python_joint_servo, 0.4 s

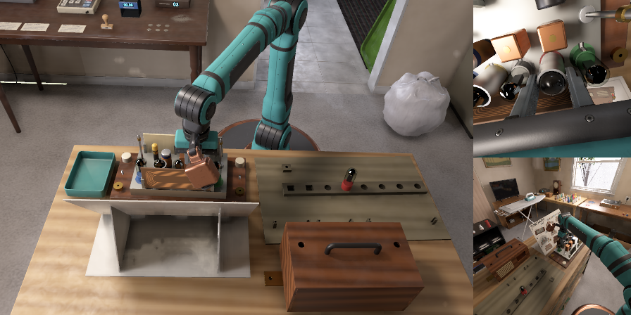R joints 35 1 95 0 84 -29, 562 -351 115, 0 0 -100, 11 99 0, 38. Camera 1329 -367 954, -68 11 -72, 11 99 5
arm.servo_j([0.611, 0.024, 1.651, 0.001, 1.469, -0.500])
arm.gripper.move(0.038)

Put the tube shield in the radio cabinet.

arm.servo_j([0.612, 0.028, 1.526, 0.001, 1.590, -0.501])
arm.gripper.move(0.033)
